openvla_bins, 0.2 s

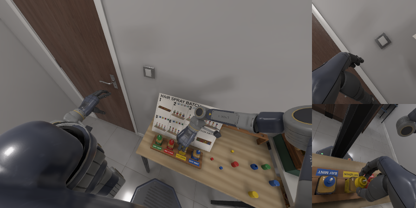R 170 250 616, 4 67 75, -75 51 -42, 25, tips 15 26 125, 24 66 126, 7 66 125, -10 40 66, -22 39 59. L -286 -4 597, 27 -1 96, -27 96 9, 96, tips 15 12 123, 21 -106 124, 4 -106 125, -13 -107 122, -28 -104 102. Base. Camera 733, 0 -67 -74

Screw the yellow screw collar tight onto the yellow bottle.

127 128 128 127 142 143 21 129 141 124 127 122 127 128 122 126 128 128 125 129 128 127 128 128 128 128 128 128 255 128 128 128 128 128 128 128 128 128 128 128 128 128 128 128 128 128 128
